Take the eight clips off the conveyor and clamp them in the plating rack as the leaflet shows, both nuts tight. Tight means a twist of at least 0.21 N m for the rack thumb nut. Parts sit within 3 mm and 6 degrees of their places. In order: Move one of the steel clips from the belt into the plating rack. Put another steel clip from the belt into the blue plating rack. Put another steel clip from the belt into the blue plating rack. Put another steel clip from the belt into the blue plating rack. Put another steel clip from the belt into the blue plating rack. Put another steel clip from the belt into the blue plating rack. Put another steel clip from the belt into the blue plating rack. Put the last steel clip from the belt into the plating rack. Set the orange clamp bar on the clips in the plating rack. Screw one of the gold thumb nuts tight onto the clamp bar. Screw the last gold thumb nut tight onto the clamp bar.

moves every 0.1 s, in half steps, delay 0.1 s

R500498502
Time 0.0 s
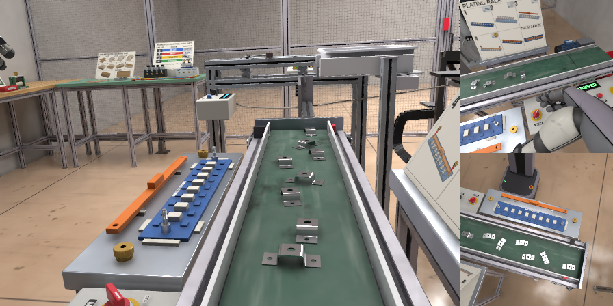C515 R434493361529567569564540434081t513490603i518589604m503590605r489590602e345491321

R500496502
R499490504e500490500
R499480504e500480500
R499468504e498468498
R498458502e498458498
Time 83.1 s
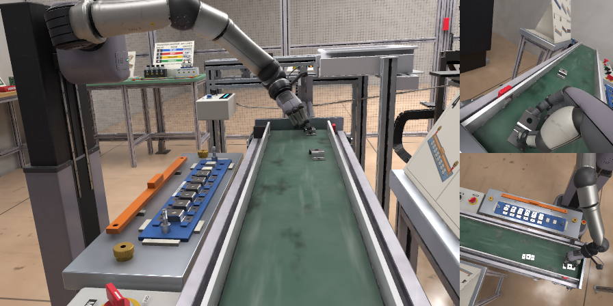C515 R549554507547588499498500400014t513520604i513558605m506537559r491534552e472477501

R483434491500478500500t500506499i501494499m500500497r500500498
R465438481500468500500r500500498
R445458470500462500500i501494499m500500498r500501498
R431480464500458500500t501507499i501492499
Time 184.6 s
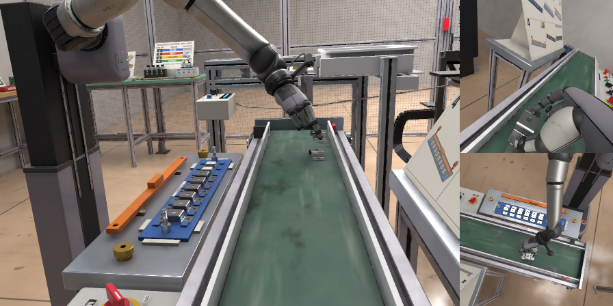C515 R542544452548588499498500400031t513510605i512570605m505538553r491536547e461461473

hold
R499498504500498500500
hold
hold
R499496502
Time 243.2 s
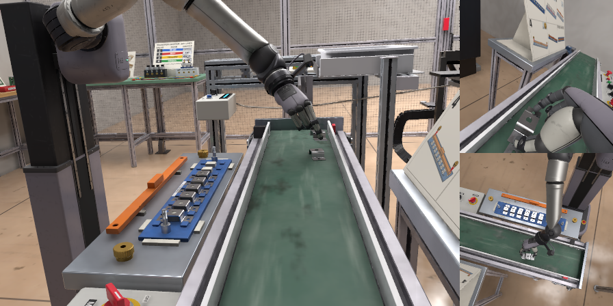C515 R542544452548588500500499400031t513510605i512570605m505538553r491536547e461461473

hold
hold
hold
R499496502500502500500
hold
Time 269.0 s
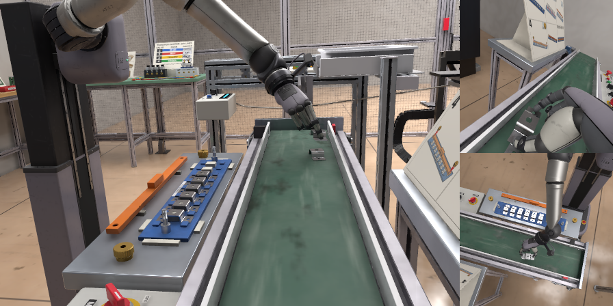C515 R542544452548588500500500400031t513510605i512570605m505538553r491536547e461461472

hold
hold
R496498501
R496498501498502499500
hold
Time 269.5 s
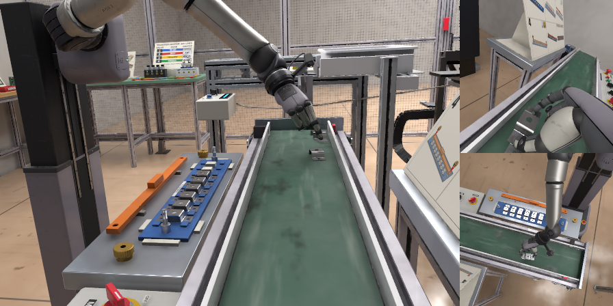C515 R542544452548588500499500400031t513510605i512570605m505538553r491536547e461462472

hold
R499498504500500500500
hold
hold
R497496503500496500500
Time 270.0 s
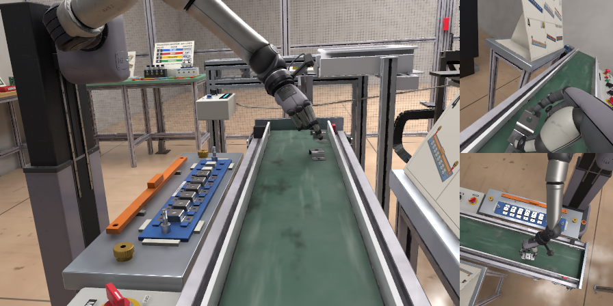C515 R542544452548588499499500400031t513510605i512570605m505538553r491536547e461462473

R497496503500494500500
R499496502500494500500
hold
R499498502
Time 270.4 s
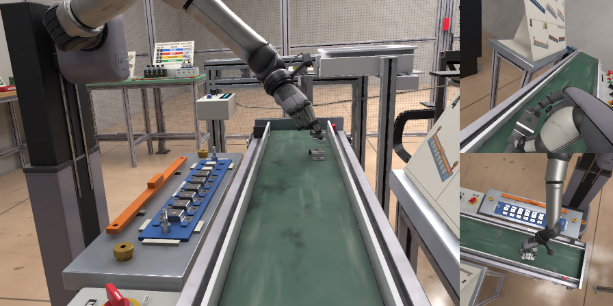C515 R542544452548588501502500400031t513510605i512570605m505538553r491536547e460461472

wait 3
R499496502500502500500
R499496502500506500500
hold
hold
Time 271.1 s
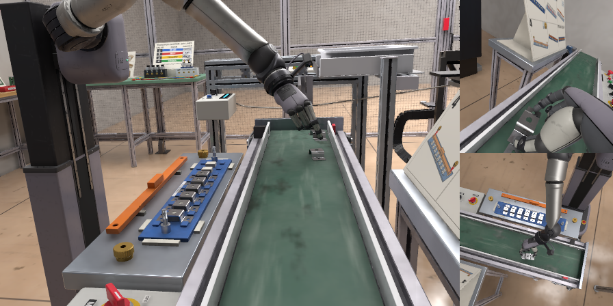C515 R542544452548588500501500400031t513510605i512570605m505538553r491536547e461461472

hold
R499498502
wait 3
R499498502498500501500
hold
hold
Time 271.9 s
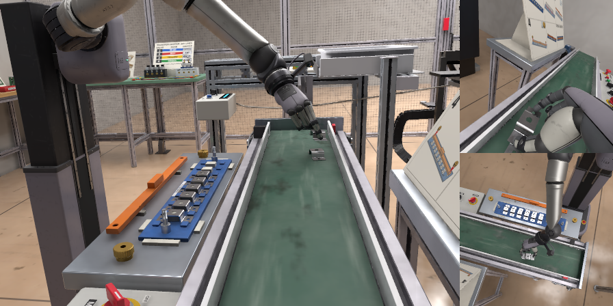C515 R542544452548588500499500400031t513510605i512570605m505538553r491536547e461461473

hold
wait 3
R499496502500502500500
hold
hold
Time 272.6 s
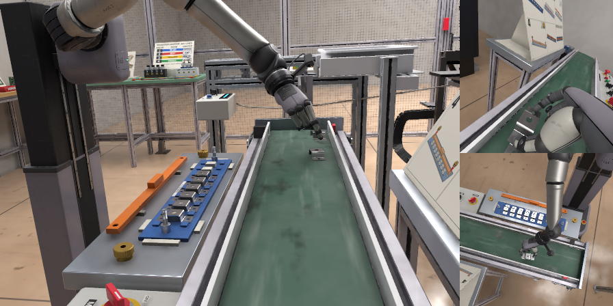C515 R542544452548588499499500400031t513510605i512570605m505538553r491536547e461462473

hold
hold
R497498503
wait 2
R498498501
R498498501502498499500
hold
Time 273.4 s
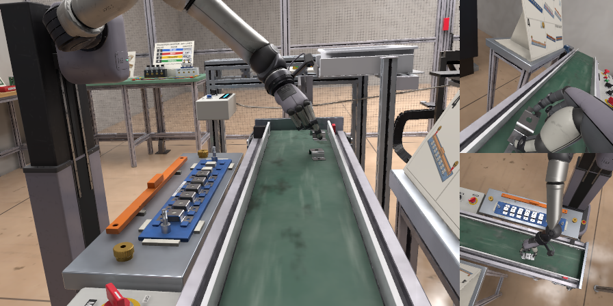C515 R542544452548588499498500400031t513510605i512570605m505538553r491536547e461462473

hold
hold
R499496504
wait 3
R499498502498498499500
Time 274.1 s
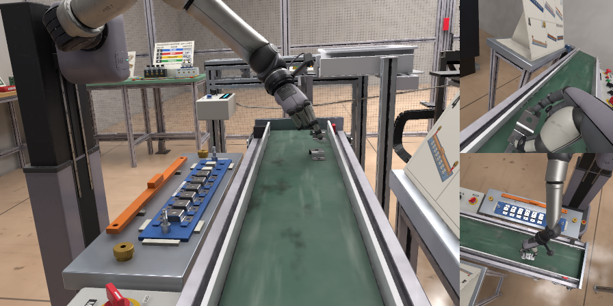C515 R542544452548588500499501400031t513510605i512570605m505538553r491536547e461461472

hold
hold
hold
R499498502500502500500
R499496502500504500500
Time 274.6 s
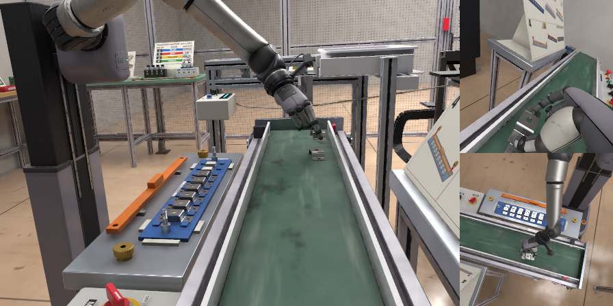C515 R542544452548588500500500400031t513510605i512570605m505538553r491536547e461461472

hold
hold
R499498502
hold
hold
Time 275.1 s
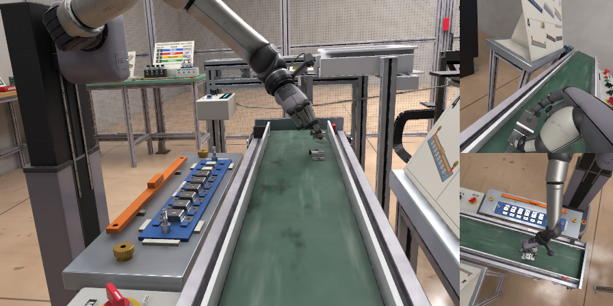C515 R542544452548588499498500400031t513510605i512570605m505538553r491536547e461462473

hold
R499498502500498500500
hold
hold
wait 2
